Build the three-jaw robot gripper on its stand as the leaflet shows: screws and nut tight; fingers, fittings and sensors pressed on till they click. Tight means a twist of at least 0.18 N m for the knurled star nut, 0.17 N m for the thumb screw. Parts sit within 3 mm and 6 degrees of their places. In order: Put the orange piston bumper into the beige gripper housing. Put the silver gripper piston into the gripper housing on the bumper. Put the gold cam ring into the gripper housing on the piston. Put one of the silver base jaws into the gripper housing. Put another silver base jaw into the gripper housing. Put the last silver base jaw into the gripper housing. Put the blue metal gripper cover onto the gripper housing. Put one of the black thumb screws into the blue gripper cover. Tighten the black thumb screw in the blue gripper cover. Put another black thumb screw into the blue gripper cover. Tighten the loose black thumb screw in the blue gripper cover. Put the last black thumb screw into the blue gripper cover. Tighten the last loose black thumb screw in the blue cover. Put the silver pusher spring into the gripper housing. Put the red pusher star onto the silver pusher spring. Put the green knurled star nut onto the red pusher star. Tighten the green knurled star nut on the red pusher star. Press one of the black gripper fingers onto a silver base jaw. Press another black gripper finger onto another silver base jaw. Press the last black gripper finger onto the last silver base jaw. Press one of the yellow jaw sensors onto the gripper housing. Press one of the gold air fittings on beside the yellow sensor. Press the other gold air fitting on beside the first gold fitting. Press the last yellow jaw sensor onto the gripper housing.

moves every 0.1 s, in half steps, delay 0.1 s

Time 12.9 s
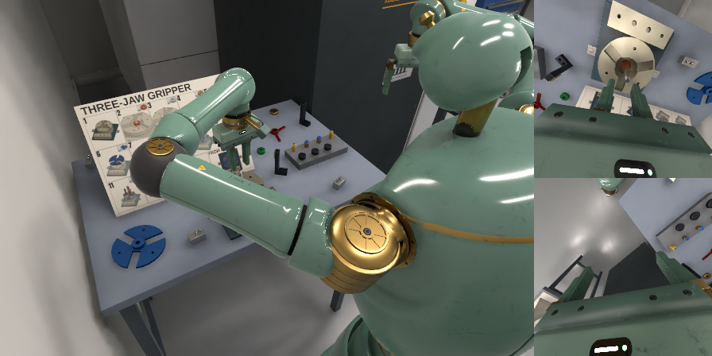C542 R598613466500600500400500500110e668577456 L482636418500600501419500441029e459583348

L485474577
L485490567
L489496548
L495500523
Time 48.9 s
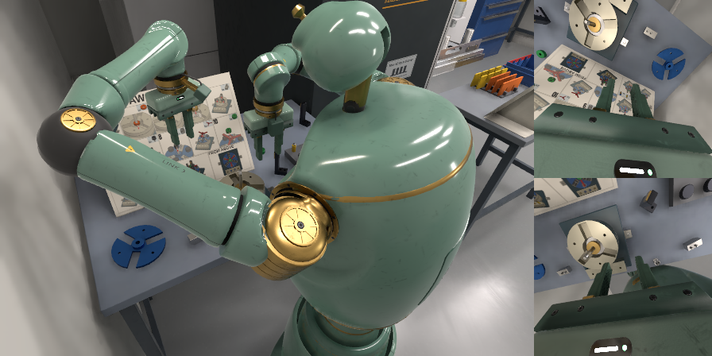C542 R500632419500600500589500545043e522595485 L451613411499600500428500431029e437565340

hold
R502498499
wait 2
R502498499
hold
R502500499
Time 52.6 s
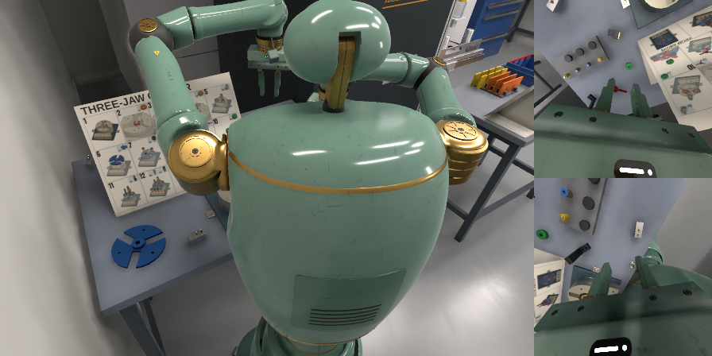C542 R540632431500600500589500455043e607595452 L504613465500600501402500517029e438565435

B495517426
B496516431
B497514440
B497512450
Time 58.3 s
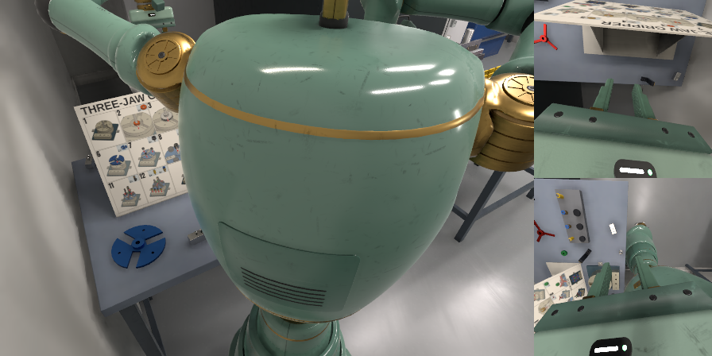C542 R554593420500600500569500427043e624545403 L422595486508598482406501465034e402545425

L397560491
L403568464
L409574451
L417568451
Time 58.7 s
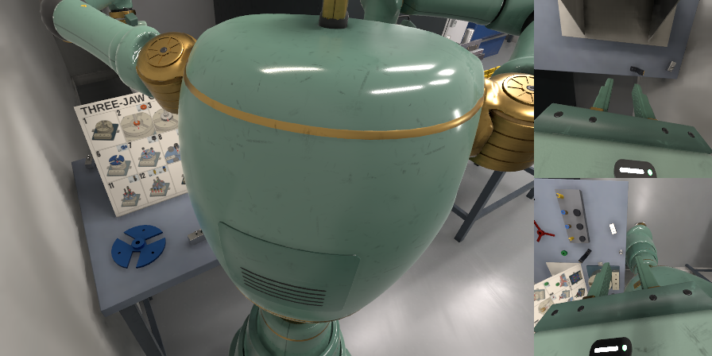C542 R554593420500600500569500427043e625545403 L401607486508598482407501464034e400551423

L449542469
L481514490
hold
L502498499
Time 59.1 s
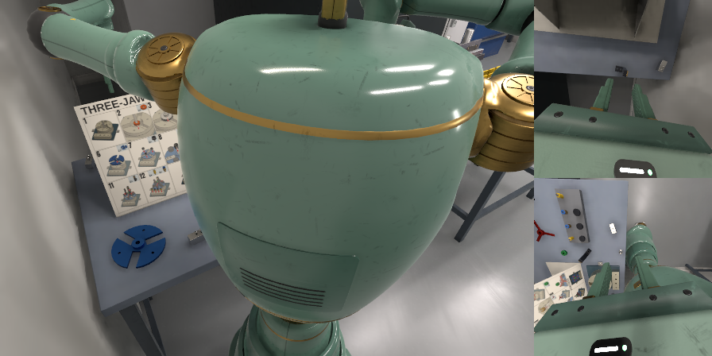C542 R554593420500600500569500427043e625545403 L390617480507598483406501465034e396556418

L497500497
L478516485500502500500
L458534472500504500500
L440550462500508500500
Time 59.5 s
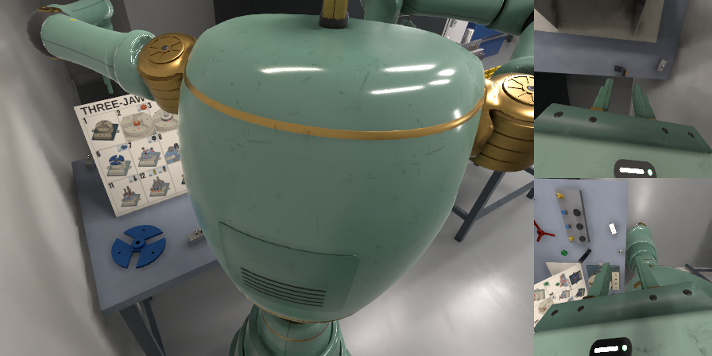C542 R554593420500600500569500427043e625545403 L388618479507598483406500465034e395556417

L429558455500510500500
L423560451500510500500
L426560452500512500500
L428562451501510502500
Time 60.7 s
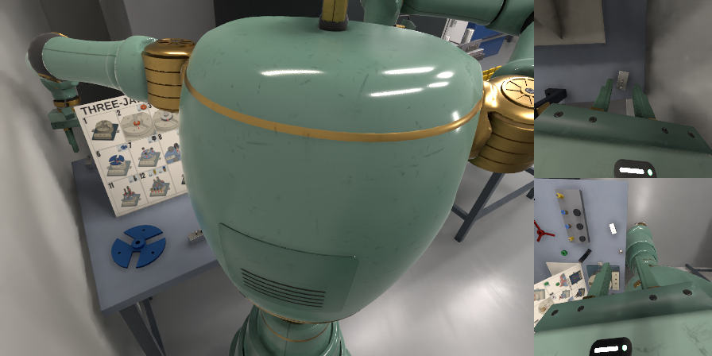C542 R554593420500600500569500427043e624545404 L360655456505598482403500477034e394566413

hold
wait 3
L501500502
hold
hold
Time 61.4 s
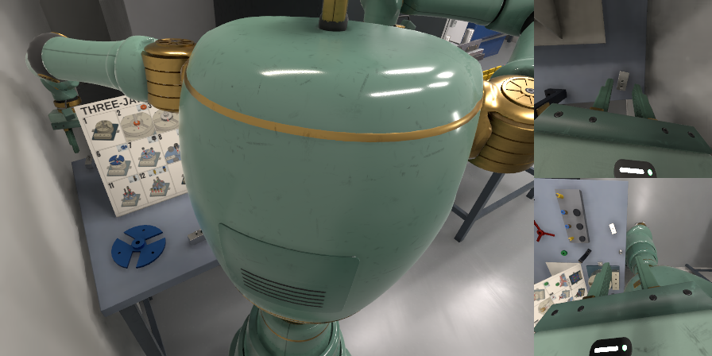C542 R554593420500600500569500427043e624545404 L360655456505598482403500477034e394566413

hold
L499508496500496500500
L498518494500494500500
L499524496
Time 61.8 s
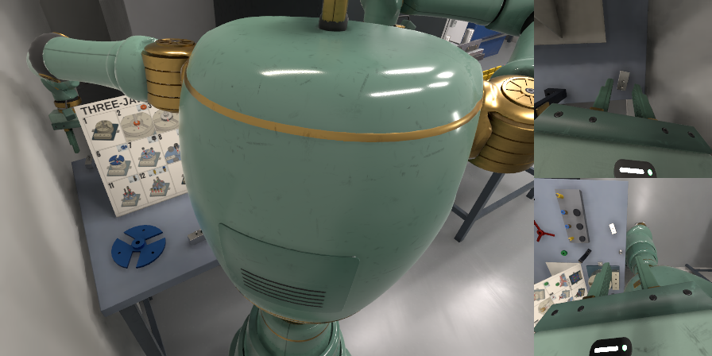C542 R554593420500600500569500427043e624545404 L360656456505598482403500476034e394567414

L499526498
L499526498
L500524500e510522505
L500518500
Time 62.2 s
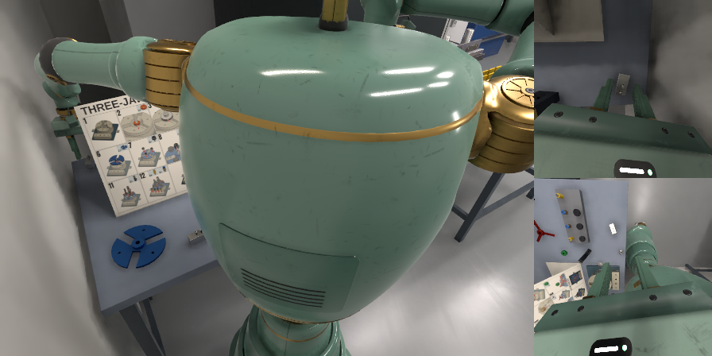C542 R554593420500600500569500427043e624545404 L360662455505598482403500474034e396570417

L499514498
hold
L500502500
hold
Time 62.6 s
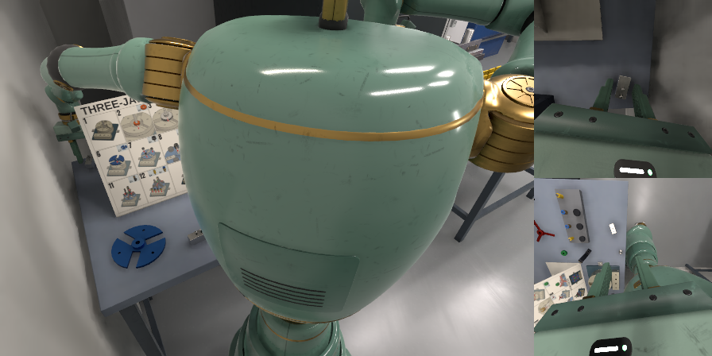C542 R554593420500600500569500427043e624545404 L360665455505598482403500474034e397573418

hold
L500498500501500502466
hold
hold
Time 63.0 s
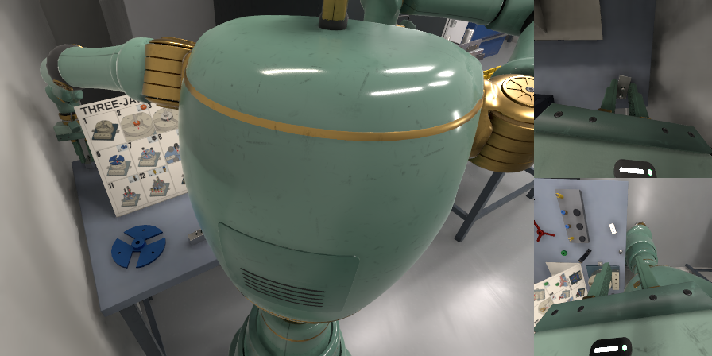C542 R554593420500600500569500427043e624545404 L360665455505598482403500474019e397573418

hold
hold
L502490499
L502480499
L499470498
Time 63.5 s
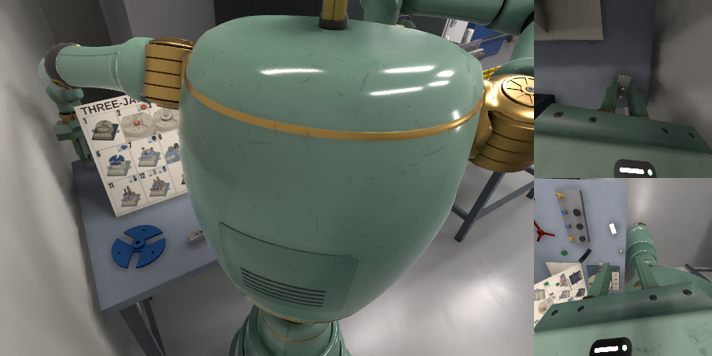C542 R554593420500600500569500427043e624545404 L360664455504598482403500474019e397572417

L500464500
L502460499499500498500
L502462499
L501476497
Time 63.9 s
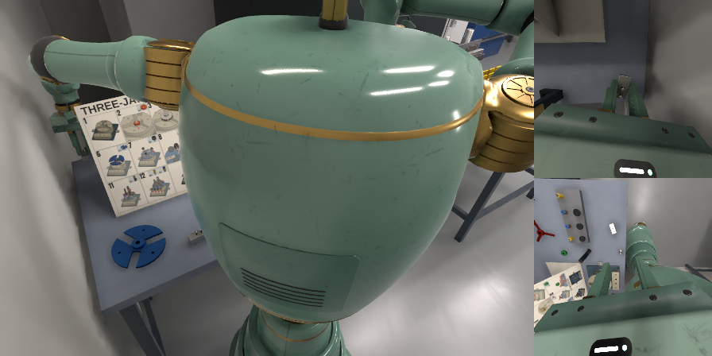C542 R554593420500600500569500427043e624545403 L360657455505598482403500474019e394568413

hold
L500498500
hold
hold
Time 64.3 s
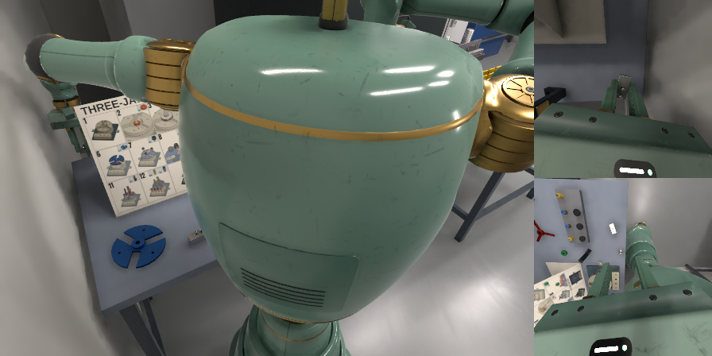C542 R554593420500600500569500427043e624545403 L360655455505598482403500474019e393566412

L501510497
L499524498
L500530500
L500528500
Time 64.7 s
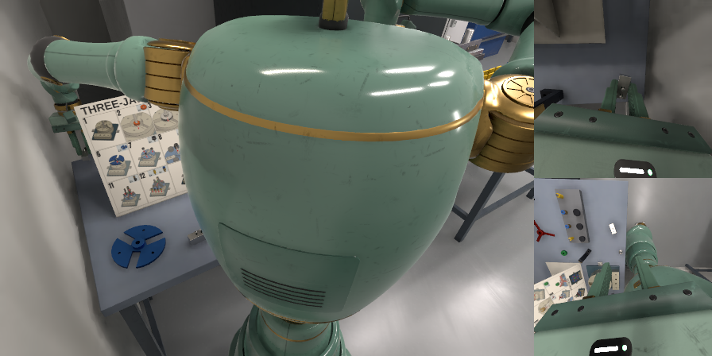C542 R554593420500600500569500427043e624545404 L360658455505598482403500474019e394568413

L500522500
L500516500
L500512500
L500508500
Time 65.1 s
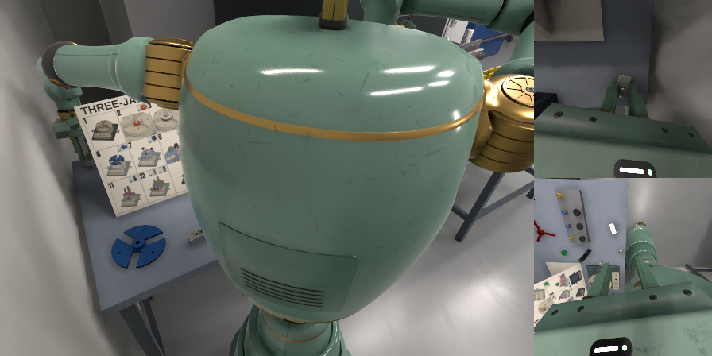C542 R554593420500600500569500427043e624545404 L360663455505598482403500474019e396571416

hold
hold
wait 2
L500498500500500500514
L500500500500500500510
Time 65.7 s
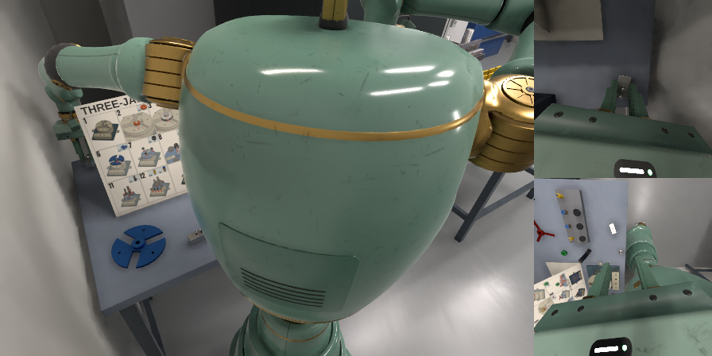C542 R554593420500600500569500427043e624545404 L360664455505598482403500474019e397572417

hold
hold
hold
L499502498
L499506498
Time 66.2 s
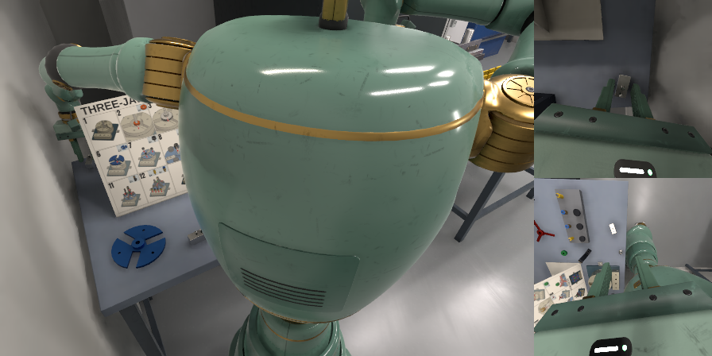C542 R554593420500600500569500427043e624545404 L360664455505598482403500474029e397573417

hold
hold
hold
L501502502
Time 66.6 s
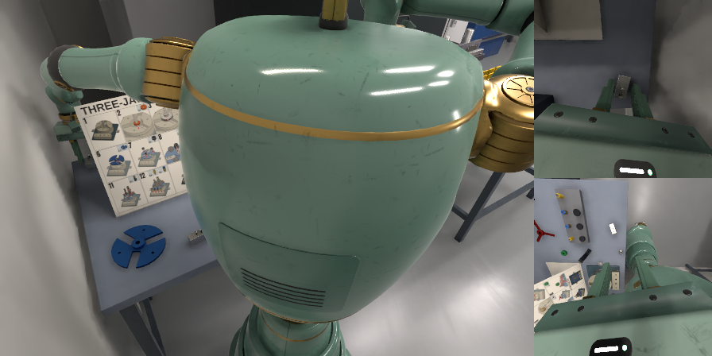C542 R554593420500600500569500427043e624545404 L360665455505598482403500474029e397574418

L501506502
L503506501
hold
hold
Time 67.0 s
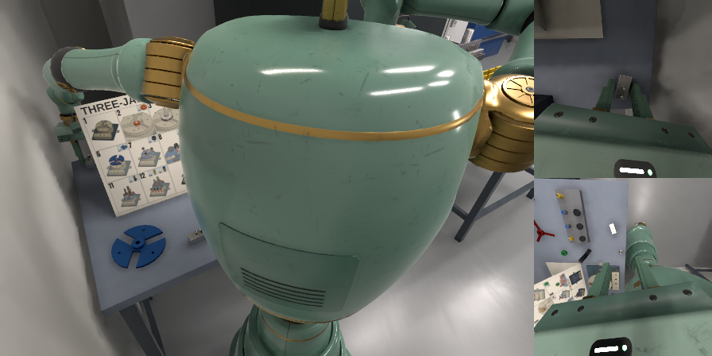C542 R554593420500600500569500427043e624545404 L360666456505598482403500474029e398575418

hold
L499500498500500500471
hold
hold
L500498500
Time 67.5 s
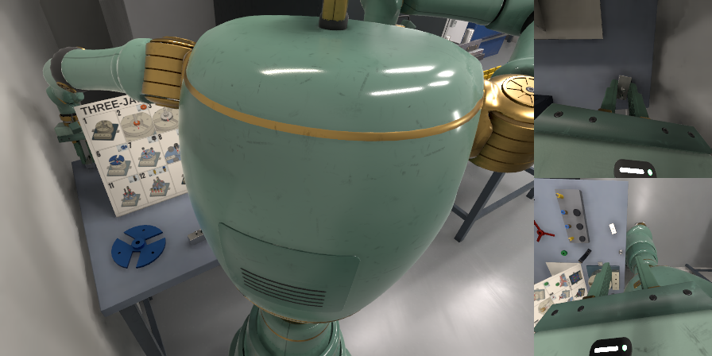C542 R554593420500600500569500427043e624545404 L360666455505598482403500474019e398575418

L500494500
L500486500
L499476498
L501466497
L501460497
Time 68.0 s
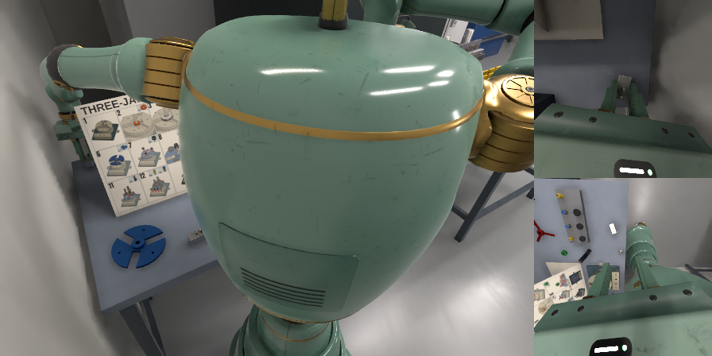C542 R554593420500600500569500427043e624545404 L360664456505598482403500474019e397572417

L502460499
L502468499
hold
hold
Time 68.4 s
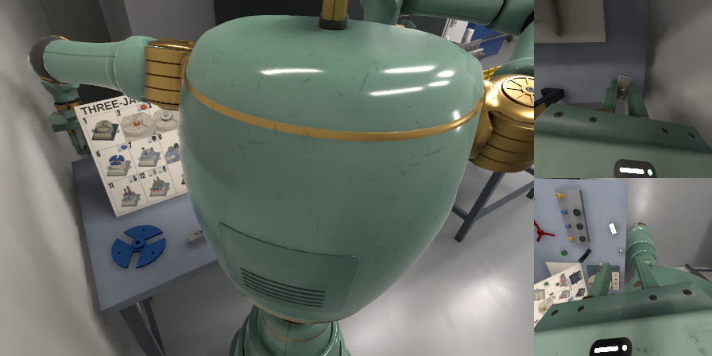C542 R554593420500600500569500427043e624545403 L360656455505598482403500474019e394567413

L500498500
hold
L498482505
L493456517
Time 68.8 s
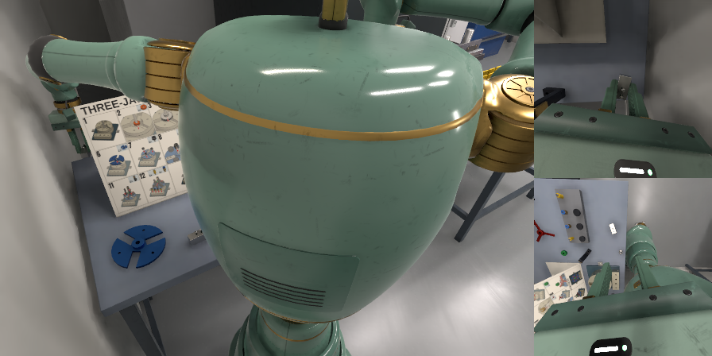C542 R554593420500600500569500427043e624545404 L360655455505598482403500474019e393567413

L502432531
L527420539
L549418544
L562422544
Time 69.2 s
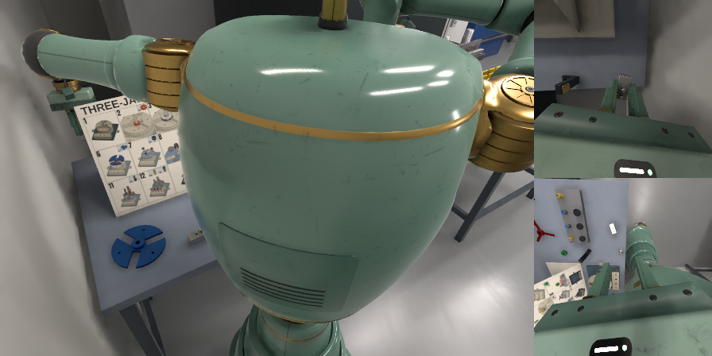C542 R554593420500600500569500427043e624545404 L363641462505598482403500474019e393564412

L571428545
L573430544
L575430544
L575428544
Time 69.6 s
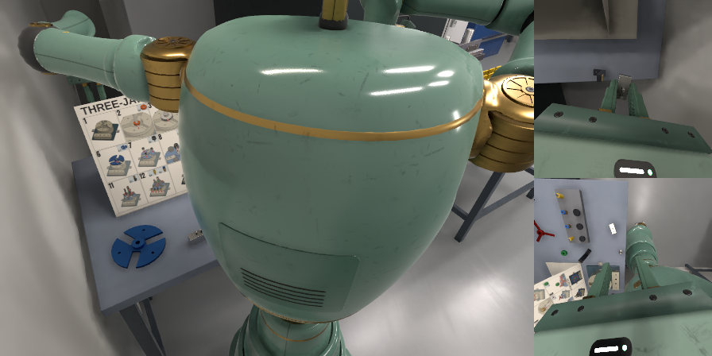C542 R554593420500600500569500427043e624545404 L377625472504598482403500474019e392561411

L577428545
L577430545
L577430543
L576430541
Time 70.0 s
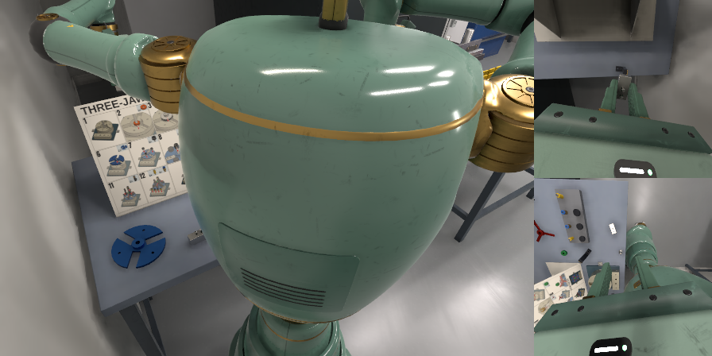C542 R554593420500600500569500427043e624545404 L393610481505598482403500474019e395559417

L581432527
L589440505
L587454476502500499500
L583470447502502499500
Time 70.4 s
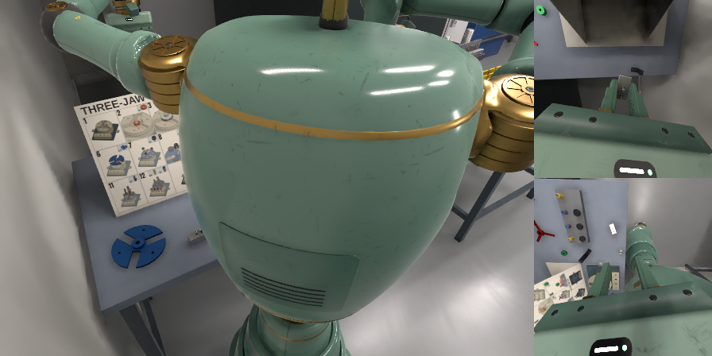C542 R554593420500600500569500427043e624545404 L411597485504598482403499475019e399555423

L575486425504506499500
L569494414506510498500
L569498412506512498500
L569498414506512500500
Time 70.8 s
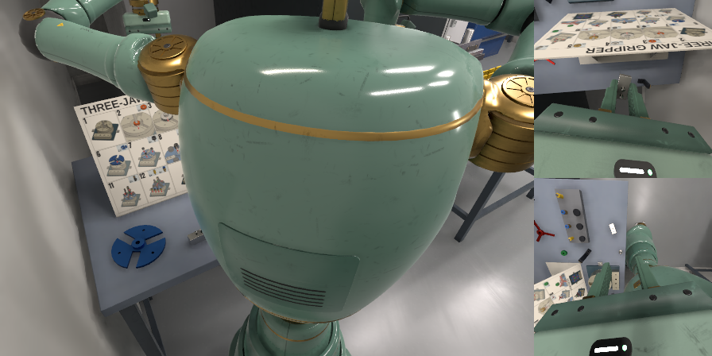C542 R554593420500600500569500427043e624545404 L426594469503599487402500480019e394556414

L577496422506512500500
L586490432506512500500
L595484450506512500500
L601478467508512499500
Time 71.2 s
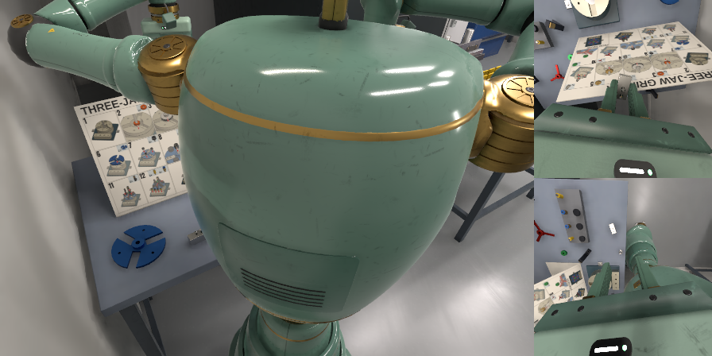C542 R554593420500600500569500427043e624545404 L443592454500600493401499488019e391557409

L604474483508512499500e536470560
L599474493506512500500e542460566
L584476498506510498500e544464559
L563482499
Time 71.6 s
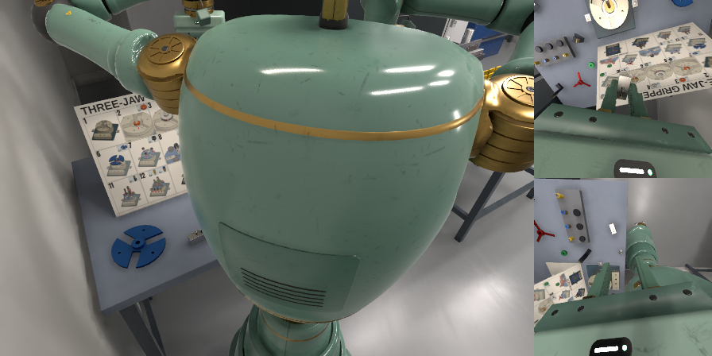C542 R554593420500600500569500427043e624545404 L463587451499600499400499497019e398551421

L540488499501502497500
L518494498
hold
hold
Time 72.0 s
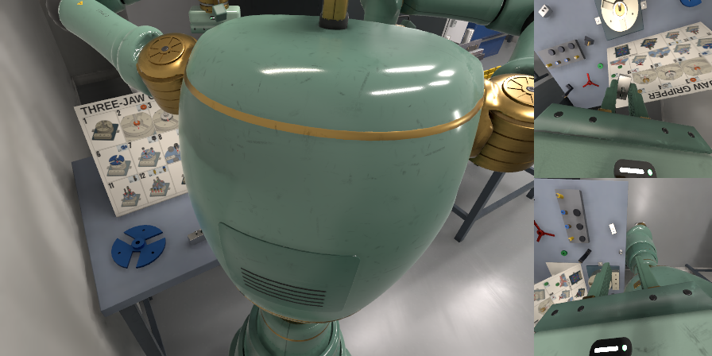C542 R554593420500600500569500427043e624545403 L471585451500600500400500498019e404547427

hold
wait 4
R500502500 L499502498
R500512500e501510502 L499512498e500512500
R500526500e501524504 L500524500e501526504
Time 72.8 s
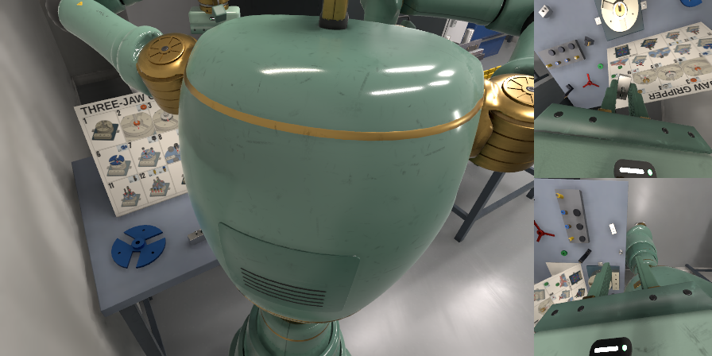C542 R554594420500600500569500427043e624545404 L471586451500600500400500498019e404547427

R500538500e502534506 L501536502e501534504
R501546502e503540508 L503546501e499542504
R502550499e503548509 L502550499e500550506
R500542500e503542509 L500542500e499544504
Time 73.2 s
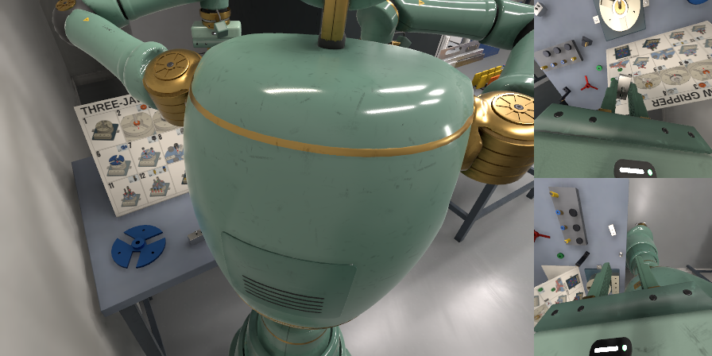C542 R554603421500600500569500427043e625552405 L471595451500600500400500498019e403554428

R499540498e503540509 L500540500e499540504
R499536498e503538509 L499534498e501536504
R500536500e503538509 L499534498e502540506
R500532500498500501500e503534509 L500532500e500538506
